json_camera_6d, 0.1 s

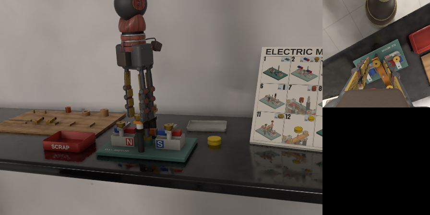R -60 10 939, 5 96 26, -74 -14 66, 47. Camera 376, -5 -97 -26
{"arm": {"position": [-0.060, 0.010, 0.939], "rotation": [-0.670, 0.226, -0.707, -0.740, -0.135, 0.659], "gripper": 0.047}}

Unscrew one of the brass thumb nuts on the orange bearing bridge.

{"arm": {"position": [-0.060, 0.010, 0.939], "rotation": [-0.670, 0.227, -0.706, -0.740, -0.135, 0.659], "gripper": 0.008}}
